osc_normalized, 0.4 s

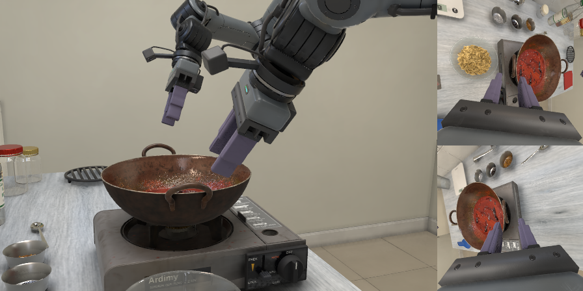R 431 -229 264, 36 38 -85, 3 -92 -40, 36. L 448 161 262, 34 -48 -81, -22 -88 42, 36. Base. Camera 652 735 403, -32 -93 -20, -95 32 1

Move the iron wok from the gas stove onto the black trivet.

[0.046, 0.089, -0.093, 0.108, 0.046, -0.001, 0.24, 0.039, -0.075, -0.077, -0.062, 0.106, 0.159, 0.24, 0.000, 0.000, 0.000]
